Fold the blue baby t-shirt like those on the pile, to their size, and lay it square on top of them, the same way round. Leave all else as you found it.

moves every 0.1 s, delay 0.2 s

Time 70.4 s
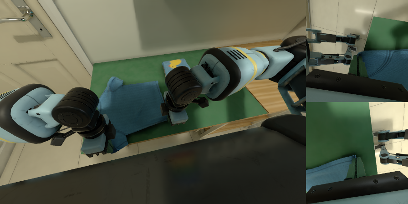C559 R520605290500600501519501402003e596545307 L463605260506595470481530593003e385556260

L500499500
R500499500498500500500 L500496502
R501498500497500499500 L500493504499500499500
R500498501497500499500 L499491505498500499500
R499498502496500499500 L498491506
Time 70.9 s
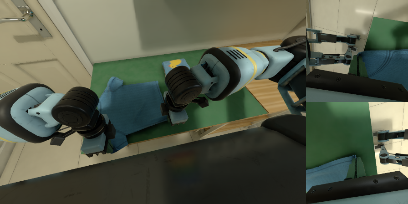C559 R520605290500600499519499402003e596545307 L463604261506595470481531593003e385556260

R500498502496500499500 L498490507498500500500
R500497502496500499500 L499489507
R499497503496500499500e500495501 L499489509498500500500
R499497504495500499500 L499488512498500500500
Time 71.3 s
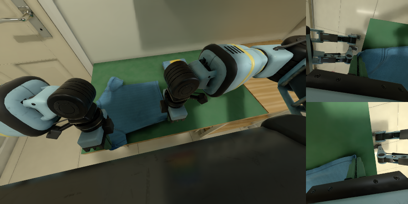C559 R520604291502600494519494402003e596544307 L463600263507594467481533592003e385554261

R498497504495500499500 L499488513498500499500
R498497504495500499500 L498488513498500499500
R499497504495500499500 L496490513498500500500
R499497505494500499500 L496491514497500500500e501492503
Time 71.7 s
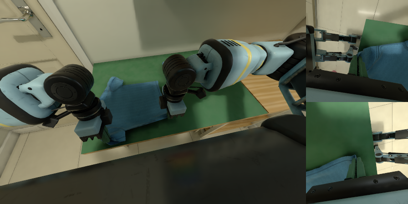C559 R520602292503599487519486403003e595543307 L462595268508593465481536591003e386551262

R498498506494500499500 L496492516
R498499506494500499500 L497493518498500499500
R498498506494500499500 L497494519497500499500
R499498507494500499500 L497495520497500500500
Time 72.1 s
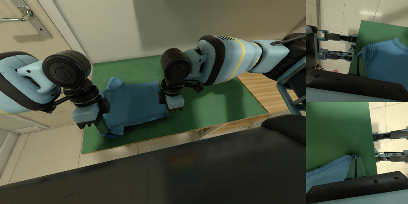C559 R519601295505598478519478404003e594544308 L461590274508592461482539590003e387548264

R498499506494500499500 L497496521498500500500
R498500506495500499500 L496498521498500500500e507491507
R498500506495500498500 L496499521498500499500e505486506
R498501506494500498500 L497501521498500499500e506491506
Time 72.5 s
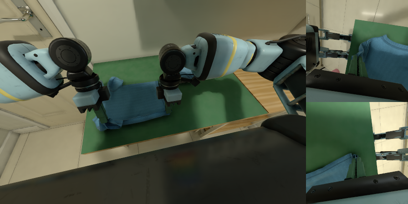C559 R518600297506595469518469407003e592545308 L459588283509590458482543588003e389548266

R498502507494500499500 L497504520497500500500
R498502507494500499500 L497506519497500500500
R499502507494500499500 L496508517498500500500e508498506
R499502506494500499500 L496509517498500499500e508494506
